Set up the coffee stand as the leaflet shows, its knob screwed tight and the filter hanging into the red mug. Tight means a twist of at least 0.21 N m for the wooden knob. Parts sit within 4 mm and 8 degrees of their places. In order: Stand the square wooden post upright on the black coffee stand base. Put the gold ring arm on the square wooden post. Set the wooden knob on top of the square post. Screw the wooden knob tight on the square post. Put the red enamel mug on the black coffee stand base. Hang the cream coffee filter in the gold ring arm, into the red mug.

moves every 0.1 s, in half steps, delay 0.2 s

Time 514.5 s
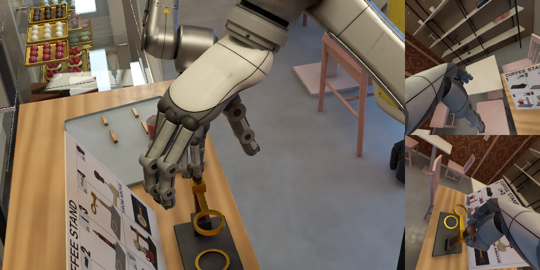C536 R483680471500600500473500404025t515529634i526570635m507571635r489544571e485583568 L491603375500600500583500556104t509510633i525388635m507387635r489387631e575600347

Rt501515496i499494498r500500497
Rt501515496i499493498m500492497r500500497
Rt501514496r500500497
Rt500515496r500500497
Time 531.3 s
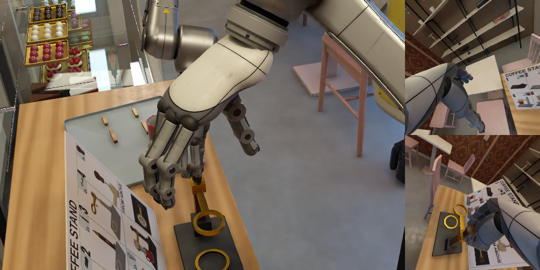C536 R483680471500600500473500404022t515532633i525570635m506570635r489544568e485583568 L491603375500600500583500556104t509510633i525388635m507387635r489387631e575600347

Rt501515496i499494499r500501497
Rt500508498i500497499m500496498r500500499
Rt500501500i500500499m499500500r500500502
Rt500499500i500501500m500501500
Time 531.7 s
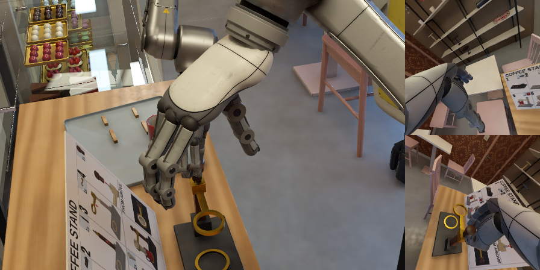C536 R483680471500600500473500404022t515531634i525569635m507570635r489544564e485583568 L491603375500600500583500556104t509510633i525388635m507387635r489387631e575600347

Rm500501500
Rt500499500i500501501m500501500
Ri500502500m500501500
Rt500497500i500503500m500504500
hold
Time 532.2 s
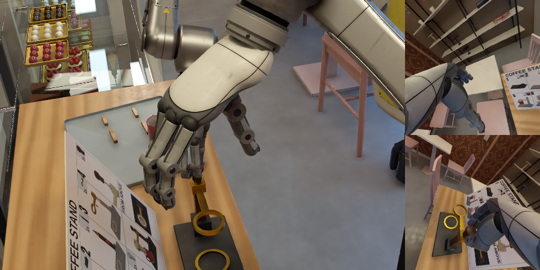C536 R483680471500600500473500404027t515529634i526571635m506572635r489544566e485583568 L491603374500600500583500556104t509510633i525388635m507387635r489387631e575600347

hold
Rt500499500i500502500m500502500r500500502
Rt500499500i500502500r500500503
Ri500502500r500500504
Rt500499500
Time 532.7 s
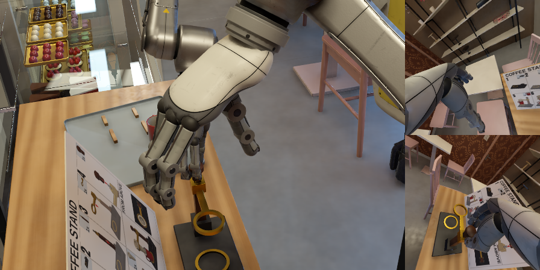C536 R483680471500600500473500404033t515526634i526574635m506576635r489544567e485583568 L491603374500600500583500556104t509510633i525388635m507387635r489387631e575600347

hold
Rt500503500i500498500m500497500r500500501
Rt501504500i500496500m500496500
Rm500496500
Rt501503500i500496500m500496500
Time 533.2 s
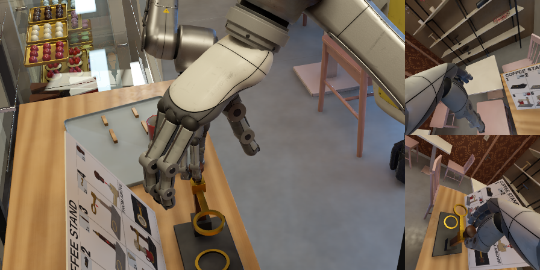C536 R483680471500600500473500404034t515526634i526576635m506576635r489544571e485583568 L491603374500600500583500556104t509510633i525388635m507387635r489387631e575600347

Rt500503500i500496500m500496500
Rt500501500i500501500m501500500
Rt500509498i499498499m500497498r500500498
Rt501518495i499493498m500493497r500500497
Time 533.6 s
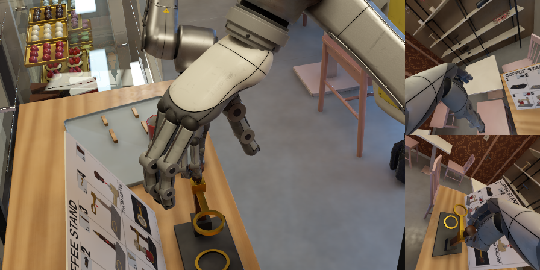C536 R483680471500600500473500404026t515529634i526571635m507571635r489544571e485583568 L491603375500600500583500556104t509510633i525388635m507387635r489387631e575600347

Rt502522493i499490497m499490496r500500497
Rt502521493r500500497
Rt502522493i499490497m500489496r500500497
Rt502521493r500500497
Rt502521493r500500497
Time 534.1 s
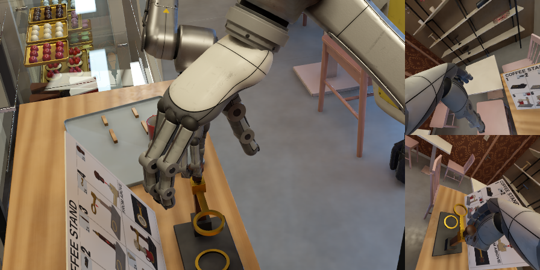C536 R483680471500600500473500404022t516532633i526569634m506570634r489544567e485583568 L491603375500600500583500556104t509510633i525388635m507387635r489387631e575600347

Rt502522493r500501497
Rt502521493r500501497
Rt501511497i499495499m500495498r500500499
Rt500500499i499500500m500499500r500499502
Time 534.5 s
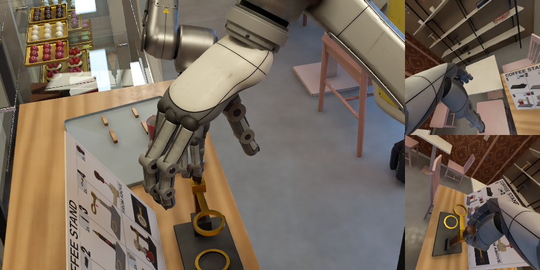C536 R483680471500600500473500404021t516532634i526569634m507570634r489544563e485583568 L491603375500600500583500556104t509510633i525388635m507387635r489387631e575600347

Rt500499500i500501500m500501500
hold
Rt500501500i500501500m500501500
Rt500500499i500502500m500502500
Rt500497500i500504500m500505500
hold
Ri500501500m500502500
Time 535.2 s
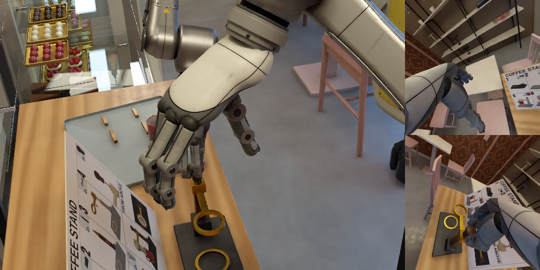C536 R483680471500600500473500404027t515529633i526571635m507572635r489544565e485583568 L491603375500600500583500556104t509510633i525388635m507387635r489387631e575600347

Rt500498500i500501500m500501500r500500503
Ri500502500r500500504
Ri500502501r500500505
Ri500502501m500501501
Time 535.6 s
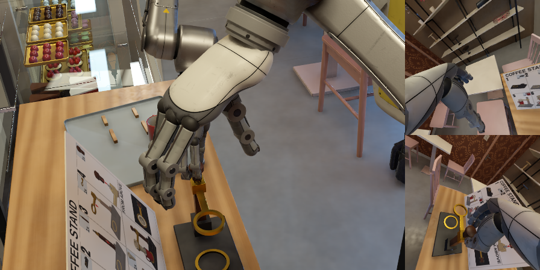C536 R483680471500600500473500404033t515526634i526574635m507576635r489544566e485583568 L491603374500600500583500556104t509510633i525388635m507387635r489387631e575600347

Rr500500502
Rt500502501i500497500m500497501r500500502
Rt500503501i500494500m500495500r500500501
Rt501504501m500494500
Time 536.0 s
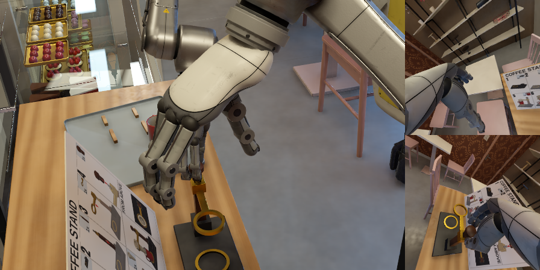C536 R483680471500600500473500404035t514526634i526576636m507576636r489544571e485583568 L491603375500600500583500556104t509510633i525388635m507387635r489387631e575600347

Rt501505500i500495500m500495500
Rt500503499i500498499m500498499
Rt501510497i499495499m500495498r500500498
Rt501517495i499493498m499492497r500500497
Rt502519495i498491498m499491497r500500497
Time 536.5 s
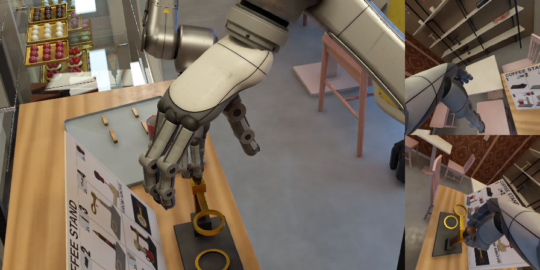C536 R483680471500600500473500404024t515530634i526569635m507570635r489544571e485583568 L491603375500600500583500556104t509510633i525388635m507387635r489387631e575600347

Rt501518495r500500497
Rt501518495r500500497
Rt501516495r500500497
Rt500511497i500494498m500495498r500500497
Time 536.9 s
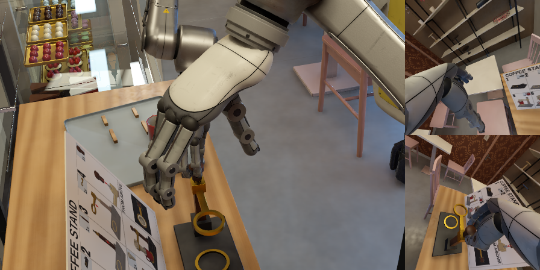C536 R483680471500600500473500404022t515531634i525569635m506569635r489544567e485583568 L491603375500600500583500556104t509510633i525388635m507387635r489387631e575600347

Rt500510497i500495498r500501497
Rt500505499i500498499m500498499r500500499
Rt500501500i499500500m500499500r500500502
Rt500501500i499501500m500501500
Rt500500499
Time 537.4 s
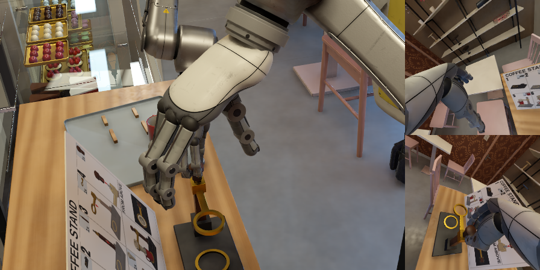C536 R483680471500600500473500404024t515529634i526569635m506570635r489544565e485583568 L491603374500600500583500556104t509510633i525388635m507387635r489387631e575600347

Rt500500499i500501500m500501500
Rt500499500i500501500m500501500
Rt499496500i500506500m500505500
Rt499494500i500506500m500505500r500499503
Rt499496500r500499504
Rt500499500r500500504
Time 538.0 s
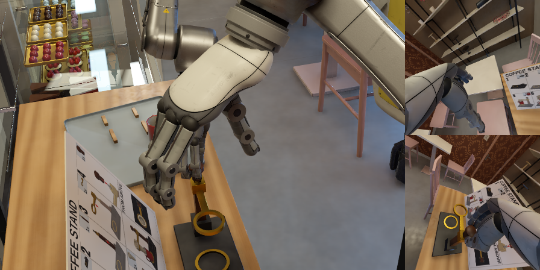C536 R483680471500600500473500404033t514526634i525575635m506575635r489544566e485583568 L491603374500600500583500556104t509510633i525388635m507387635r489387631e575600347

hold
Rr500500502
Rr500500501
hold
Rt500503500i500497500m500496500
Rt501504500i500496500m500495500
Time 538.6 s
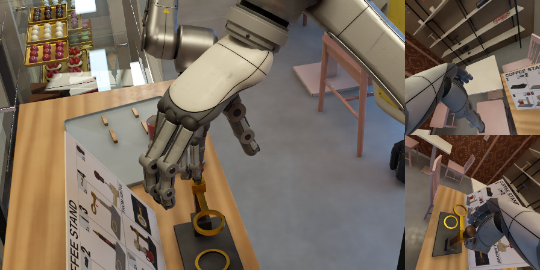C536 R483680471500600500473500404036t514524634i525576635m506576635r489543571e485583568 L491603374500600500583500556104t509510633i525388635m507387635r489387631e575600347

Ri500496500m500495500
Rt500503500i500496500m500496500
Rt500503500i500496500
hold
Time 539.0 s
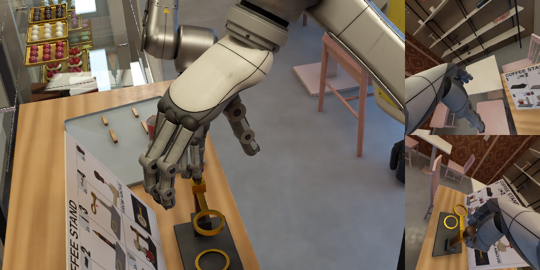C536 R483680471500600500473500404027t515528634i525572635m506571635r489543571e485583568 L491603374500600500583500556104t509510633i525388635m507387635r489387631e575600347

Ri500499500m500498499
Rt500509498i500497499m500495498r500500498
Rt501515496i499494498m500492497r500500497
Rt501516496i499493498m500492497r500500497
Rt501517496i499492498m500490497r500500497
Rt500508498i500496499m500495498r500500499
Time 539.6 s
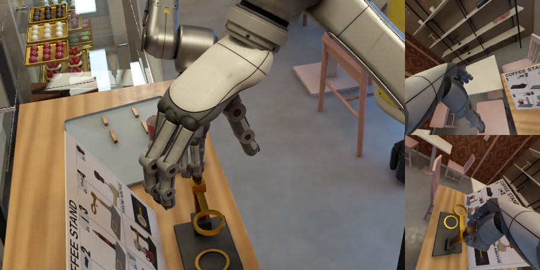C536 R483680471500600500473500404023t515531634i525569635m506569635r489543569e485583568 L491603375500600500583500556104t509510633i525388635m507387635r489387631e575600347

Rt500499500i500501500m500501500r500500502
hold
Rt500499500i500501500m500501500
Rt500499500i500501500m500501500
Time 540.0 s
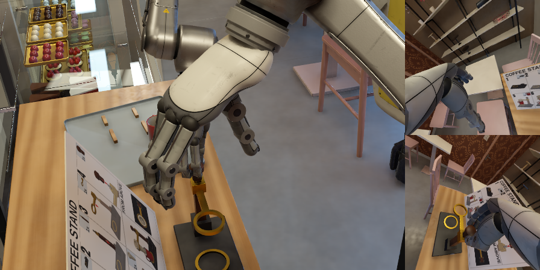C536 R483680471500600500473500404025t515529634i526570635m507570635r489543569e485583568 L491603374500600500583500556104t509510633i525388635m507387635r489387631e575600347

Rt500499500i500502500m500502500
Rt499496500i500504500m500505500
Rm500503500
Rt500498500i500503500m500504500
Ri500502500r500500501
Ri500502500
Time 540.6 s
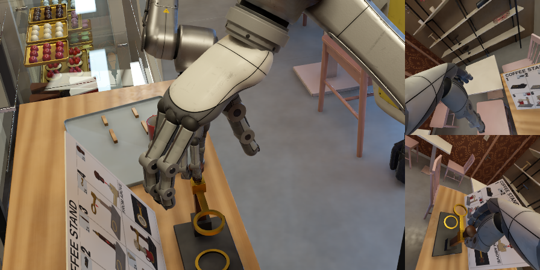C536 R483680471500600500473500404033t514525634i526574635m507575635r489543570e485583568 L491603374500600500583500556104t509510633i525388635m507387635r489387631e575600347

Rr500500501
Rt500499500r500500501
hold
Rt500503500i500497500m500496500
Rt501504500i500496500m500495500
Ri500496500m500495500
Rt501503500i500496500m500495500
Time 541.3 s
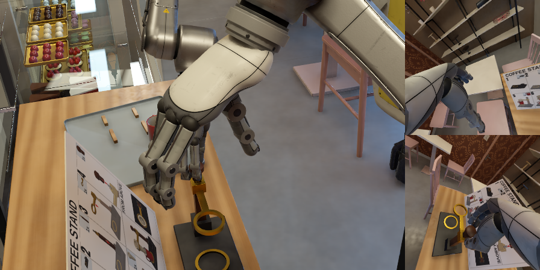C536 R483680471500600500473500404033t515526634i526575635m507575635r489543571e485583568 L491603374500600500583500556104t509510633i525388635m507387635r489387631e575600347

Rt500503500i500496500
Rt500500501
Rt500505499m500497499r500500499
Rt501512497i499497499m500494498r500500497
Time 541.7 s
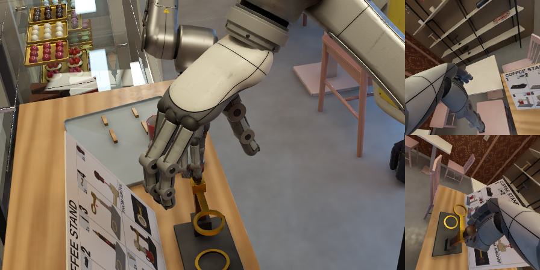C536 R483680471500600500473500404025t515528635i526569635m507570636r489543571e485583568 L491603374500600500583500556104t509510633i525388635m507387635r489387631e575600347

Rt501516495i499495498m500493497
Rt501513496r500500497
Rt501513497i499494499m500492497r500500497
Rt500507499i499497500m500496499r500500499
Rt500500501i500501500m500500501r500500502
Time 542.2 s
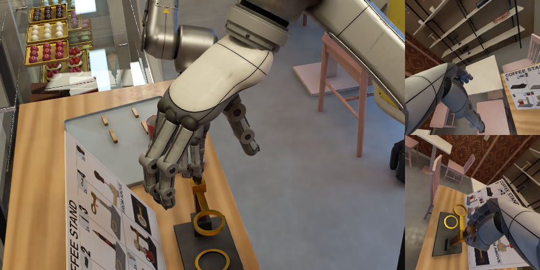C536 R483680471500600500473500404022t515531634i526569635m507569635r489544568e485583568 L491603375500600500583500556104t509510633i525388635m507387635r489387631e575600347

Rt500499500m500501500r500500502
Ri500501500m500501500
Rt500500499i500501500m500501499
Rt500499500i500502500m500502500
Rt499496500i500505500m500506500
Rt499495500i500505500m500506500r500500502
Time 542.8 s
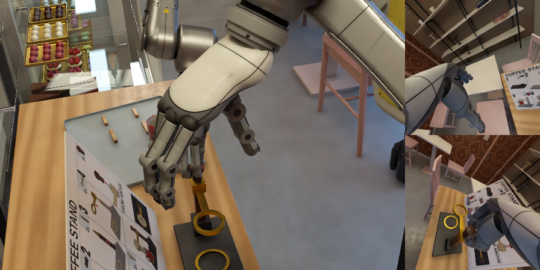C536 R483680471500600500473500404026t515528634i526571635m507571636r489544569e485583568 L491603374500600500583500556104t509510633i525388635m507387635r489387631e575600347

Rt499497500
Ri500502500r500500502
hold
Rr500500501
hold
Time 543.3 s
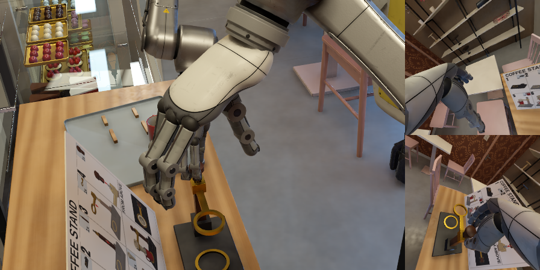C536 R483680471500600500473500404037t514524634i526576635m507577636r489543571e485583568 L491603374500600500583500556104t509510633i525388635m507387635r489387631e575600347

hold
Rt501504500i500497500m500496500
Rt501505500i500496500m500495500
Rt501505500i500496500m500495500
Rt501504500i500496500m500495500
Rt500501500i500496500m500496500
Rt500503499i500499500m500499499
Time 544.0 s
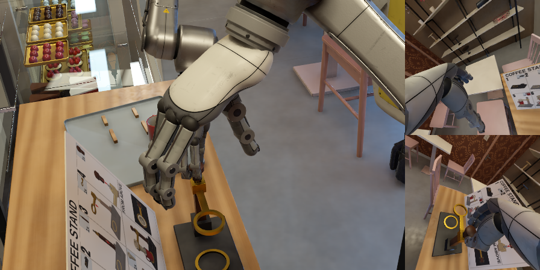C536 R483680471500600500473500404028t515529634i526572635m507572636r489543571e485583568 L491603375500600500583500556104t509510633i525388635m507387635r489387631e575600347

Rt501511497i499497499m500496498r500500498
Rt501517495i499495498m500493497r500500497
Rt501516495r500500497
Rt501516496i499493498m499492497r500500497
Rt501515496r500500497
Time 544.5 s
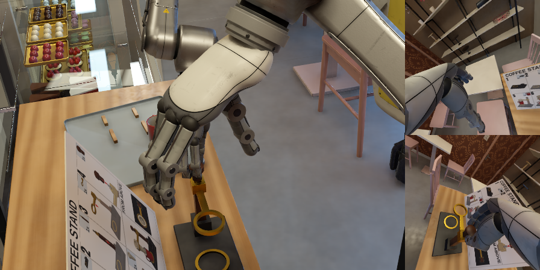C536 R483680471500600500473500404023t515531633i525570635m507570635r489544569e485583568 L491603375500600500583500556104t509510633i525388635m507387635r489387631e575600347

Rt501515496r500500497
Rt501515496i499494499r500500497
Rt500508498i500497499m500496499r500500499
Rt500501500i500500499m501500500r500500502
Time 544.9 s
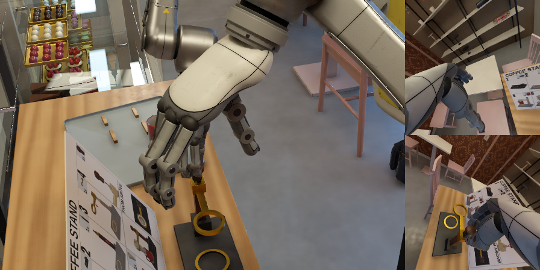C536 R483680471500600500473500404022t515531634i525569635m506570635r489544565e485583568 L491603375500600500583500556104t509510633i525388635m507387635r489387631e575600347

Rt500499500i500501500m500501500
Rm500501500
Rt500500499i500501501m500501500
Rt500499500i500502500m500502500
Rt500497500i500503500m500504500
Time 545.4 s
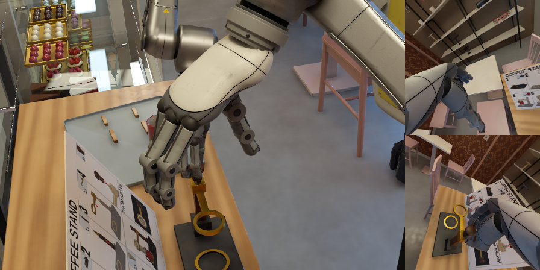C536 R483680471500600500473500404026t515529634i525571635m507571635r489544567e485583568 L491603374500600500583500556104t509510633i525388635m507387635r489387631e575600347

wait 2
Rt500499500i500502500m500502500r500500502
Rt500499500r500500503
Ri500502500r500500503
Rt500499500r500500502
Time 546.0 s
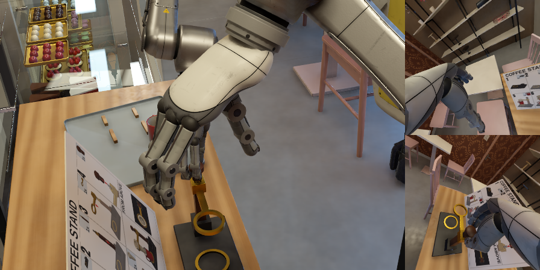C536 R483680471500600500473500404033t515526634i525575635m507576635r489544568e485583568 L491603374500600500583500556104t509510633i525388635m507387635r489387631e575600347

Rr500500502
Rt500502500i500498500m500497500
Rt501504500i500496500m500495500
hold
Ri500496500m500495500
Rt500503500i500496500
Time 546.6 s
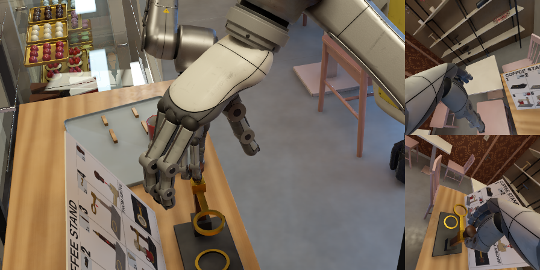C536 R483680471500600500473500404031t515527634i525574635m507574635r489543571e485583568 L491603374500600500583500556104t509510633i525388635m507387635r489387631e575600347

Rt500502500i500499500m500499500
Rt500509498i500498499m500496498r500500497
Rt501513496i499496498m500494497
Rt501513497i499496499r500500497
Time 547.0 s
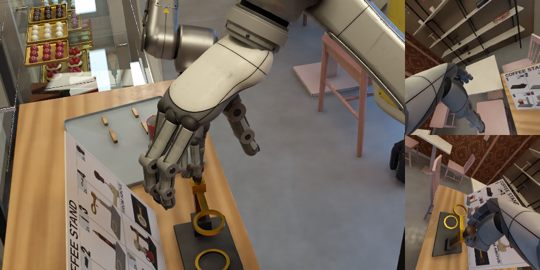C536 R483680471500600500473500404025t515529634i525570635m507570636r489544571e485583568 L491603375500600500583500556104t509510633i525388635m507387635r489387631e575600347

Rt501514496i499495499m500493497r500500497
Rt501514496r500500497
Rt501516496i499493498m500491497r500500497
Rt501516496r500501497
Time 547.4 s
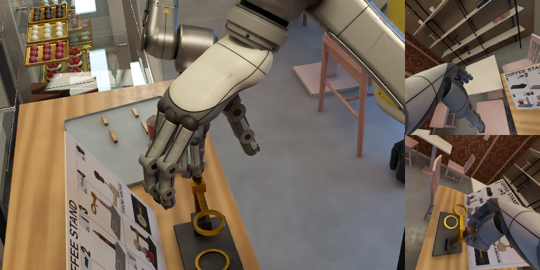C536 R483680471500600500473500404022t515531633i525570635m507570635r489544567e485583568 L491603375500600500583500556104t509510633i525388635m507387635r489387631e575600347

Rt500508498i500496499m500496499r500500499
Rt500500499i500501500m499500500r500500502
Rt500499500m500501500
Ri500501500
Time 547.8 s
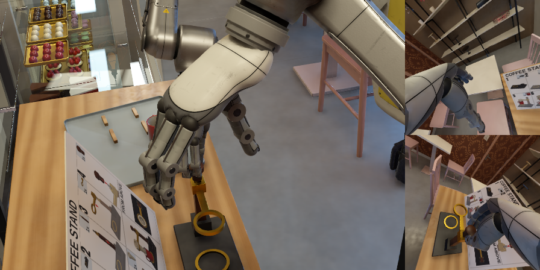C536 R483680471500600500473500404023t515530634i526570635m507570635r489544565e485583568 L491603375500600500583500556104t509510633i525388635m507387635r489387631e575600347

Rt500499500i500501500m500501500
Ri500502500m500502500
Rt500498499i500503500m500504499
Rt500498500m500503500
hold
Ri500502501m500502501r500500502
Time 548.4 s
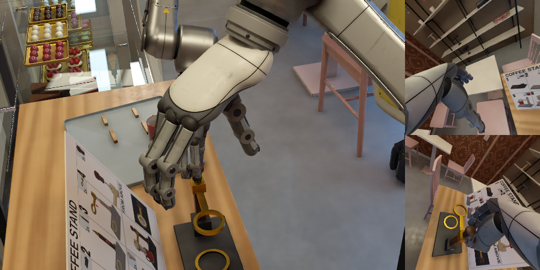C536 R483680471500600500473500404031t515527633i525573635m507574635r489544567e485583568 L491603374500600500583500556104t509510633i525388635m507387635r489387631e575600347

Rt500499500m500502500r500500503
Ri500502500r500500503
Rt500499501i500501500r500500503
Ri500501500
Rt500502500i500496500m500497500
Rt501505500m500496500
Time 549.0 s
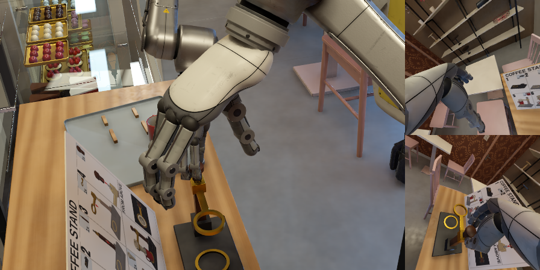C536 R483680471500600500473500404035t514525634i525576635m507576635r489544571e485583568 L491603374500600500583500556104t509510633i525388635m507387635r489387631e575600347

Rt501505500i500495500m500496500
Ri500496500m500496500
Rt500500499i500501500m501500500
Rt500506498i500498499m500498499r500500499
